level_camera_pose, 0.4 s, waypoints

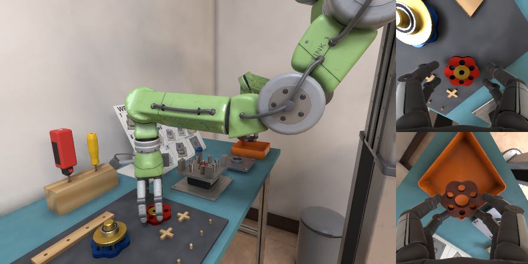R 219 277 952, -1 100 -1, 32 -1 -95, 74, tips 19 -45 147, 18 45 147, -18 33 146, -18 -32 146. L -124 316 481, 0 100 0, -17 0 99, 87, tips 19 52 147, 18 -52 147, -18 -52 147, -18 51 147. Base. Camera 350, 0 25 97, 100 2 0
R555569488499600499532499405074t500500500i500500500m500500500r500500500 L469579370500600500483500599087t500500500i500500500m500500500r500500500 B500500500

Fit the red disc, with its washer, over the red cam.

R562570491500600500526500404060t500514499i500479498m500480495r500521495 L468579370500600500483500599088
